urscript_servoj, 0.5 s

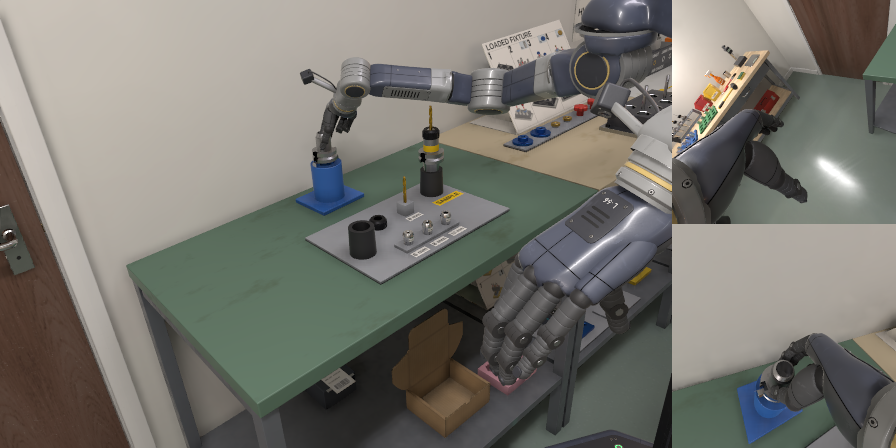R joints 68 71 -67 62 22 -82 100, 520 -668 167, 37 -14 -92, -28 -96 3, 30, tips 15 25 124, 22 69 125, 5 69 125, -10 43 56, -22 42 51. L joints 45 70 -28 98 46 -115 13, 505 317 328, 0 0 -100, -100 0 0, 96, tips 15 12 123, 21 -106 124, 4 -106 125, -13 -107 122, -28 -104 102. Torso joints 630. Base. Camera 743 647 660, -15 -86 -48, -97 22 -9
servoj([1.1923, 1.2443, -1.1625, 1.0880, 0.3779, -1.4266, 1.7492]) # right
rq_move(176) # right
set_thumb([0.015, 0.025, 0.124]) # right
set_index([0.022, 0.069, 0.125]) # right
set_middle([0.005, 0.069, 0.125]) # right
set_ring([-0.010, 0.043, 0.056]) # right
set_little([-0.022, 0.042, 0.051]) # right
servoj([0.7793, 1.2172, -0.4827, 1.7160, 0.8104, -2.0158, 0.2342]) # left
rq_move(0) # left
set_thumb([0.015, 0.012, 0.123]) # left
set_index([0.021, -0.106, 0.124]) # left
set_middle([0.004, -0.106, 0.125]) # left
set_ring([-0.013, -0.107, 0.122]) # left
set_little([-0.028, -0.104, 0.102]) # left
set_torso([0.630])
set_base([0.000, 0.000, 0.0000])

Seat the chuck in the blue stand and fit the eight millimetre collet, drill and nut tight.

servoj([1.1921, 1.2331, -1.1834, 1.0761, 0.3768, -1.4043, 1.7655]) # right
rq_move(172) # right
set_thumb([0.015, 0.023, 0.124]) # right
set_index([0.022, 0.071, 0.125]) # right
set_middle([0.005, 0.071, 0.125]) # right
set_ring([-0.010, 0.044, 0.056]) # right
servoj([0.7785, 1.2157, -0.4845, 1.7158, 0.8087, -2.0140, 0.2344]) # left
set_base([0.000, 0.000, 0.0001])
